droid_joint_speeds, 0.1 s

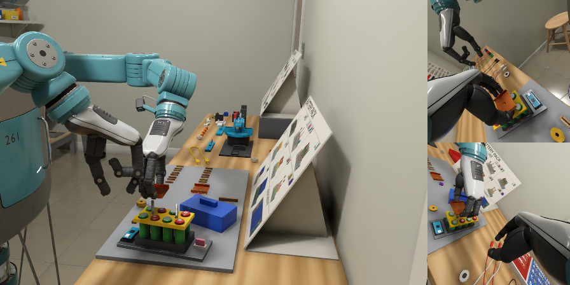R joints 110 75 -88 133 74 -71 47, 440 -265 197, 0 0 -100, 97 24 0, 12, tips 15 28 125, 15 66 125, 6 44 74. L joints 99 4 -91 73 111 -58 -36, 470 -115 134, 0 0 -100, 16 99 0, 44, tips 16 -16 124, 24 -75 125, 7 -75 125. Torso joints 282. Camera 611 -827 442, -3 96 -28, 100 4 2

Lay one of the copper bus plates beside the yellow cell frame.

[0.00, -0.01, 0.00, 0.01, -0.01, -0.01, 0.01, 0.87, 0.000, 0.000, 0.000, 0.000, 0.000, 0.000, 0.000, 0.000, 0.000, 0.00, 0.00, 0.00, 0.03, -0.01, 0.02, 0.03, 0.69, 0.000, 0.000, 0.000, 0.000, 0.000, 0.000, 0.000, 0.000, 0.000, 0.001]
